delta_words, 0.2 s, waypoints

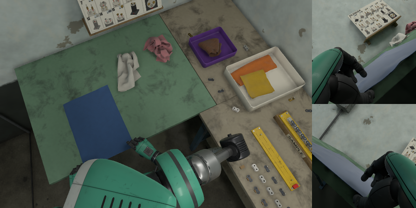R -130 1209 286, -64 64 43, -53 -77 36, 16, tips 15 25 125, 15 70 126, 6 43 74, -10 41 66, -21 39 59. L -339 1209 182, 5 64 77, -4 77 -64, 15, tips 15 -26 124, 15 -69 125, 7 -43 74, -10 -40 66, -21 -39 59. Base. Camera 2042, 0 92 39, 100 0 0

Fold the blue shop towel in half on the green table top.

R right 2 up 1 close 4t500503500i500497500m500501501r500499500l500500501 L left 2 near 1 close 5t500497500i500505499m500500500r500500500l499500500 B500500500
